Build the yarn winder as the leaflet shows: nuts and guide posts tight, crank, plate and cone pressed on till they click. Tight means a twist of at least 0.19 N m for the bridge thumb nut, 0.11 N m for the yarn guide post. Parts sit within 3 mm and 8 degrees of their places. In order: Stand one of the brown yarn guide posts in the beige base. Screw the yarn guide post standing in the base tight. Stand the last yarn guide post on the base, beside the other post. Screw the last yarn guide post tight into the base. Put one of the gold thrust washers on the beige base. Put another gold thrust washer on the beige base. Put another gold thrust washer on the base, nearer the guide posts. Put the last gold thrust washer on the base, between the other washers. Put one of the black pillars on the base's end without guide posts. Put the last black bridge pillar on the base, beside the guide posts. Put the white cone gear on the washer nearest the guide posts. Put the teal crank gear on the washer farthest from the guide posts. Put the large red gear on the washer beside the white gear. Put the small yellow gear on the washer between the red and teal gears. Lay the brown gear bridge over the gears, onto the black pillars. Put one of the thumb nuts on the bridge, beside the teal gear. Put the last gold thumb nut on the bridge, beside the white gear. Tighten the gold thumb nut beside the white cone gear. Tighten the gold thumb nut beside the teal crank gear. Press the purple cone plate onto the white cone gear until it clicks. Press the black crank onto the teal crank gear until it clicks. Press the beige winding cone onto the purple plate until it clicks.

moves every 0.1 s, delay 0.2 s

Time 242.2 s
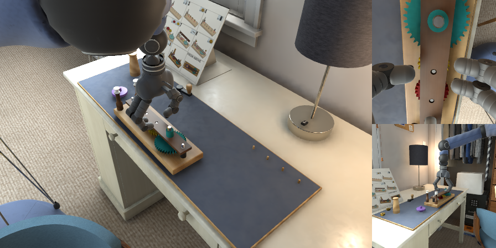C541 R478648425498600502421500439043t500467659i515532660m485532660e479520325

R488473540t500504499i500498499m500498499
R485482548t500502500i500498500m500498500e510490545
R484489550t500502499i500497499m500497499e509492550
R483494551500499499500t500505498i500495498m500495498e508496551
R484497550t500501500i500499500m500499500e506499551
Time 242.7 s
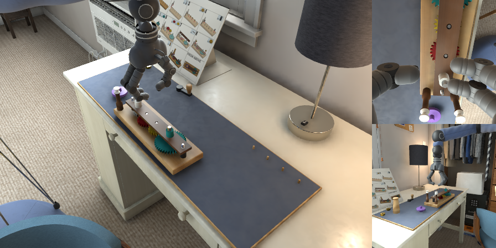C541 R472635446498600501421499439035t500471658i515529660m485528660e483512345

R484498550t500499501i500501501m500501501
R484499550500499500500
R484499550
R484499550
R483499551501499499500e494492552
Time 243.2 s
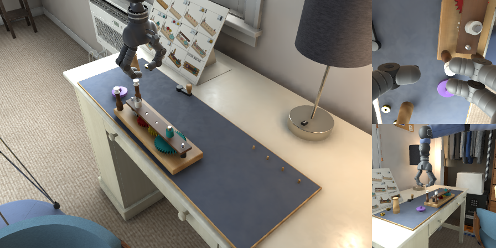C541 R464635473498600500422499437034t500471658i515528660m485528660e485512374

R483499551e489481555
R483499552e488488554
R484500551
R484501550500499500500
R484503550
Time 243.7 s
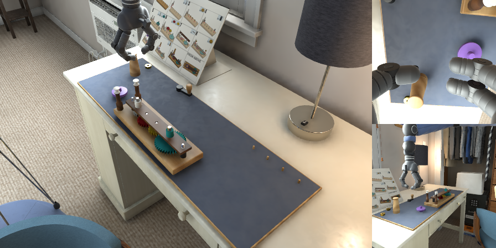C541 R457635498499600500423500437034t500471658i515528660m485528660e481507398

R485505550501499499500
R485509550e483510547
R485515548
R485521544
R488528533
